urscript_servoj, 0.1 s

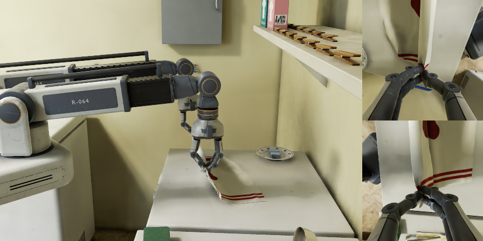R joints 38 96 100 0 -96 -2, 457 -491 119, 0 0 -100, 81 -59 0, 0, tips 0 -9 146, 12 4 147, -12 4 147. L joints -33 94 262 0 -85 -4, 653 -224 116, 13 -9 -99, -78 60 -16, 0, tips 0 6 146, 12 -7 148, -12 -6 147. Torso joints 652. Camera -296 -1256 575, 62 73 -28, 76 -65 -1
servoj([0.6686, 1.6705, 0.100, 0.0025, -1.6701, -0.0364]) # right
rq_move(255) # right
set_thumb([0.000, -0.009, 0.146]) # right
set_index([0.012, 0.004, 0.147]) # right
set_middle([-0.012, 0.004, 0.147]) # right
servoj([-0.5774, 1.6380, 0.262, 0.0024, -1.4800, -0.0745]) # left
rq_move(255) # left
set_thumb([0.000, 0.006, 0.146]) # left
set_index([0.012, -0.007, 0.148]) # left
set_middle([-0.012, -0.006, 0.147]) # left
set_torso([0.652])

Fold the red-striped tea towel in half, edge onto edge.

servoj([0.6811, 1.7302, 0.121, 0.0020, -1.7130, -0.0227]) # right
set_thumb([0.000, -0.001, 0.142]) # right
set_index([0.012, -0.004, 0.144]) # right
set_middle([-0.012, -0.002, 0.144]) # right
servoj([-0.5889, 1.6785, 0.266, 0.0070, -1.4107, -0.0706]) # left
set_thumb([0.000, -0.004, 0.142]) # left
set_index([0.012, 0.002, 0.144]) # left
set_middle([-0.012, 0.001, 0.144]) # left
